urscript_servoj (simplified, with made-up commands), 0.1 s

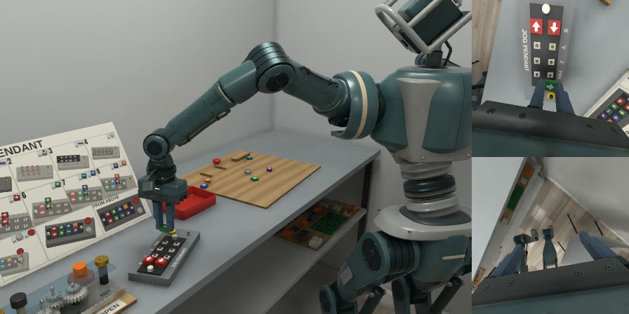R joints 74 52 -55 125 95 -114 71, 358 -212 205, 0 0 -100, 0 -100 0, 110. L joints 50 132 -107 81 -48 52 77, -32 708 73, 0 0 -100, 55 84 0, 20. Torso joints 380. Base. Camera -919 695 549, 93 -17 -33, -18 -98 0
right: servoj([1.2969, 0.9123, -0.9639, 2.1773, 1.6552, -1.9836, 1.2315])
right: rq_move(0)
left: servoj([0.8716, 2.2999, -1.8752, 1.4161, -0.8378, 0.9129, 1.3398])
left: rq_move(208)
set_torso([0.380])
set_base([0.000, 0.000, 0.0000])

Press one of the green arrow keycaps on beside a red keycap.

right: servoj([1.2989, 0.9113, -0.9634, 2.1771, 1.6567, -1.9854, 1.2327])
left: servoj([0.9572, 2.2910, -1.9659, 1.2608, -0.8043, 0.9727, 1.3046])
left: rq_move(254)
set_base([0.000, 0.000, -0.0001])
